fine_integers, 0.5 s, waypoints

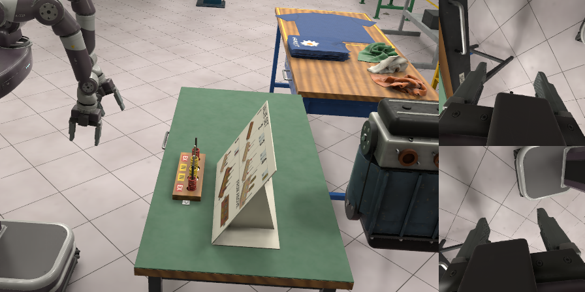R 377 -60 862, -14 0 -99, -99 0 14, 80. L 422 185 864, 38 -1 -92, -92 0 -38, 80. Base. Camera 862 -1528 1732, 0 86 -51, 100 3 6
37709,-6021,86237,21432,-21480,-1503,7955,42152,18486,86427,-20037,20152,-4085,7954,0,0,0

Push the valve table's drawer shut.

done
